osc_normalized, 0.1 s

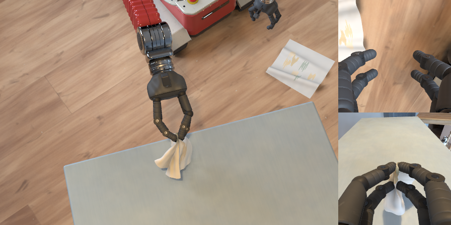R 913 -625 941, 87 -35 -34, -38 -93 0, 0, tips 19 -4 147, 18 12 147, -18 9 148, -18 -7 148. L 429 130 172, 0 0 -100, -95 -31 0, 57, tips 18 36 147, 18 -37 147, -18 -37 146, -18 37 146. Camera 1357 -884 2164, -37 20 -91, 58 81 -6

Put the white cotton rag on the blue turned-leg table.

[-0.011, 0.043, -0.040, 0.024, 0.055, 0.000, 1.00, 0.000, 0.000, 0.000, 0.000, 0.000, 0.000, 0.000, 0.000, 0.000, 0.000, 0.000, 0.000, 0.000, 0.000, 0.000, 0.000, 0.000, 0.000, 0.10, 0.000, 0.000, 0.000, 0.000, 0.000, 0.000, 0.000, 0.000, 0.000, 0.000, 0.000, 0.000]
